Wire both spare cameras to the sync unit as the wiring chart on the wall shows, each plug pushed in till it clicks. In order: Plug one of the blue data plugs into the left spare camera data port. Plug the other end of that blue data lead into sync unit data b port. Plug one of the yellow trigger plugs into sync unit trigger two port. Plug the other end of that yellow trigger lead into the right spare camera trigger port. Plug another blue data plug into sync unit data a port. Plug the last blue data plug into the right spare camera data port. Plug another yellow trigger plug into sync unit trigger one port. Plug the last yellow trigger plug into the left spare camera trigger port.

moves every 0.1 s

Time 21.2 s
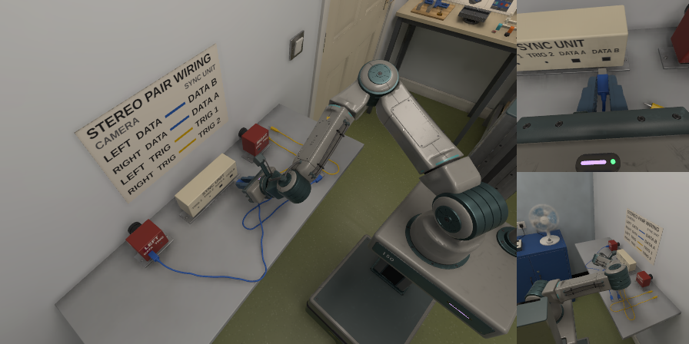C553 R479695390434558549560500580015e574627419

R499502508
R499501503500501500500
hold
hold
R495500503
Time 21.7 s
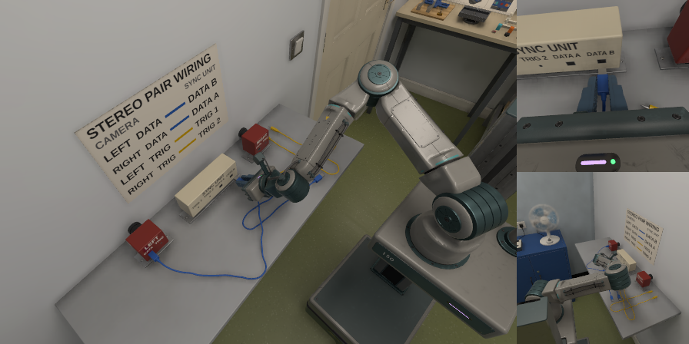C553 R479695391435558550561500579015e574627420

R490500506500501500500
R491500506
R494500504
R495500504e500504502
R495500504
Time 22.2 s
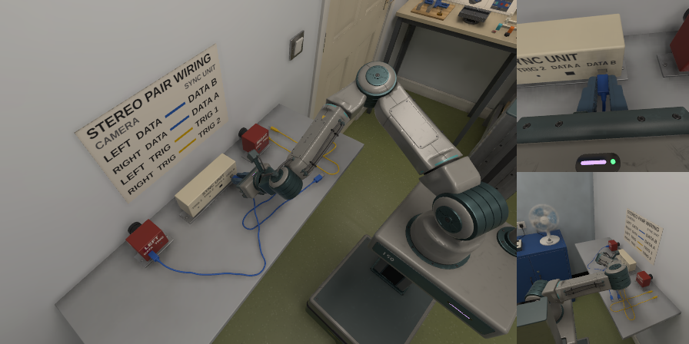C553 R475696394436558550562500579015e572628419

R492499505
R490499507
R490499507
R489499508
R489499507
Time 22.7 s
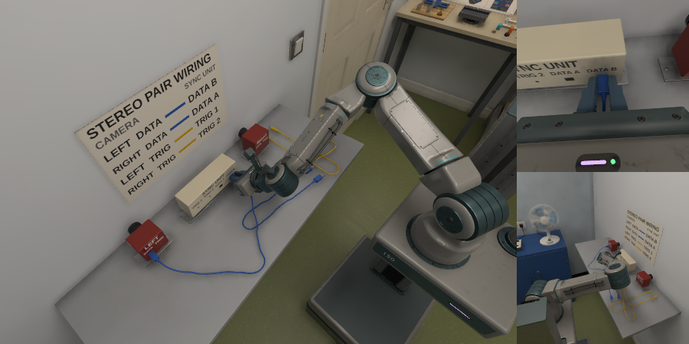C553 R473696395437559550562500579015e572627419

R492499505
R494499504
R497499502
R499499500e501504502
R501499499
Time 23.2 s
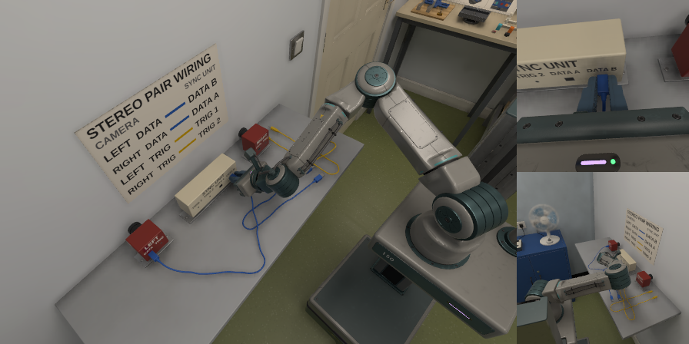C553 R473696395436558550562500579015e572628419

hold
hold
R501499499500500500511
hold
hold
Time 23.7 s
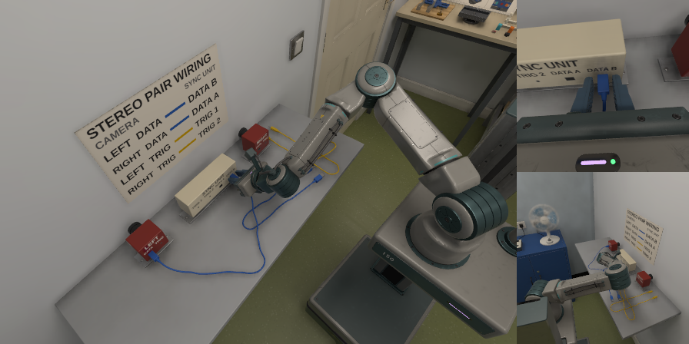C553 R473695395436558550562500579026e572628419

hold
hold
Re499492496
Re498483492
Re497479489
R502495499500498500500e503478492
